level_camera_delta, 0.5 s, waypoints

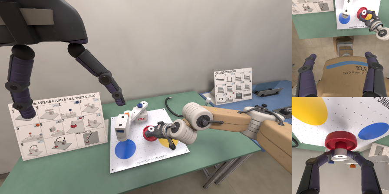R 30 477 370, -40 71 58, -82 0 -57, 26, tips 0 -20 146, 0 22 146. L -121 122 148, 0 100 0, 98 0 22, 126, tips 0 75 146, 0 -74 147. Base. Camera 602, 0 58 81, 100 0 0

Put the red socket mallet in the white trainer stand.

R384556422500500500485t500516494i500476490 L499500499 B500500500
